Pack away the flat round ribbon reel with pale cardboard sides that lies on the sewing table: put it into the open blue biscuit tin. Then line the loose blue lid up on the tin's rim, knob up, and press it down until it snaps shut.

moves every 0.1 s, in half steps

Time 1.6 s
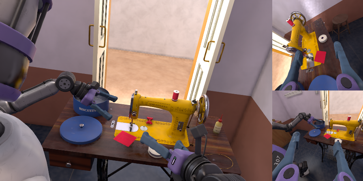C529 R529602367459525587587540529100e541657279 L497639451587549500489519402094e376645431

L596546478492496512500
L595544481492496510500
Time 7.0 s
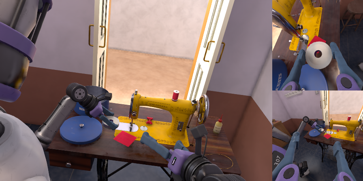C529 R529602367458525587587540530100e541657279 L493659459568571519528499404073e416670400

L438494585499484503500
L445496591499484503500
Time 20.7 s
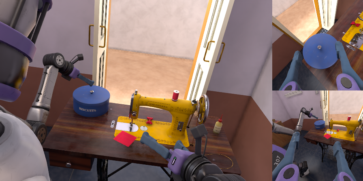C529 R529602367458525587587540530100e541657279 L453641517552564557574500432100e418657423

done
